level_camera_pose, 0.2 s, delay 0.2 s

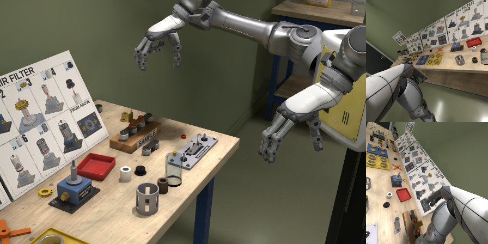R -41 474 1344, 0 100 0, -97 0 -26, 87, tips 10 0 134, 26 102 136, 6 104 135, -11 43 72. L 250 468 864, 0 100 0, 94 0 35, 104, tips 9 10 133, 25 -112 135, 6 -113 135, -11 -113 131. Base. Camera 745, 2 44 90, 100 -6 0
R490618586500600500403500474087t500500500i500500500m500500500r500500500 L562617466500600500594500535104t500500500i500500500m500500500r500500500 B500500500

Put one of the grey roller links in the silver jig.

R488637582497600502400497504056t503516500i500484500m500482500
